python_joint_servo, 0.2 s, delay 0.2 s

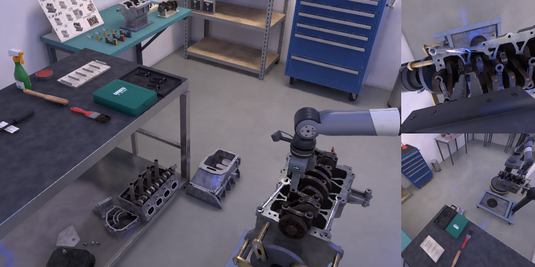R joints -18 52 47 0 82 -167, 626 185 1030, 0 0 -100, 9 -100 0, 13. Torso joints 530. Base. Camera 481 1103 1864, 37 -71 -60, -88 -47 2
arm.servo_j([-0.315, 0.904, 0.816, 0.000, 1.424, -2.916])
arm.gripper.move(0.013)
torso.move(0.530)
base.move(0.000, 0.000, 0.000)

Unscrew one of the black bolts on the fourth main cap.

arm.servo_j([-0.316, 0.905, 0.810, -0.002, 1.430, -2.917])
arm.gripper.move(0.028)
